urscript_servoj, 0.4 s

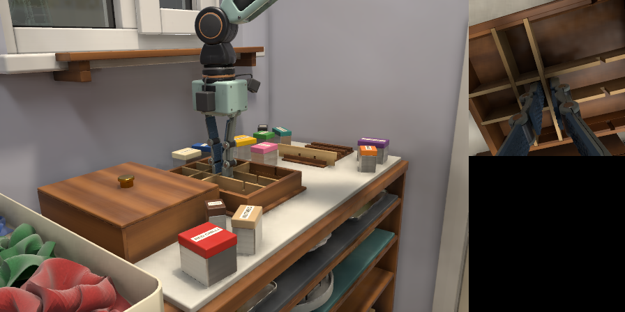R joints 1 50 20 77 -18 56 -68, 617 110 838, 0 0 -100, -100 0 0, 13. Torso joints 305. Camera 112 670 1080, 62 -74 -27, -77 -64 -3
servoj([0.0233, 0.8700, 0.3423, 1.3484, -0.3164, 0.9738, -1.1865])
rq_move(231)
set_torso([0.305])

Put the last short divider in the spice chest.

servoj([0.0367, 0.8171, 0.3474, 1.3464, -0.2958, 1.0259, -1.1778])
